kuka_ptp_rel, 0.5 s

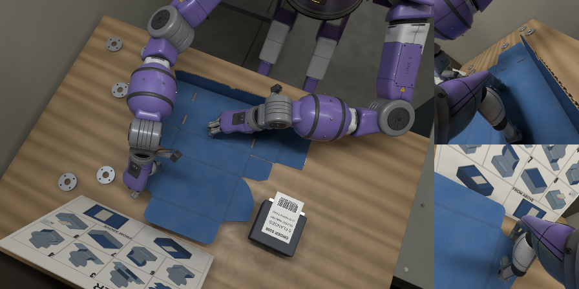R joints 98 28 -57 53 47 -72 32, 698 -254 831, -18 4 -98, 96 -22 -18, 28, tips 16 18 107, 16 78 108, 6 44 74, -10 40 66. L joints 87 20 -71 101 61 -62 -2, 462 -97 815, 1 -2 -100, -28 96 -3, 96, tips 16 10 122, 21 -106 124, 4 -106 125, -12 -107 122. Torso joints 367. Base. Camera 798 1 1792, -27 -12 -96, -38 93 -1

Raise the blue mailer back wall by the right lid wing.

R: PTP_REL {A1 0.64, A2 0.85, A3 0.53, A4 2.18, A5 0.38, A6 -2.37, A7 0.53}
R: GRIP(13.2)
R: SET_index({index_x 0.0, index_y -2.9, index_z -0.5})
L: GRIP(86.1)
L: SET_middle({middle_x 1.0, middle_y 0.2, middle_z 1.0})
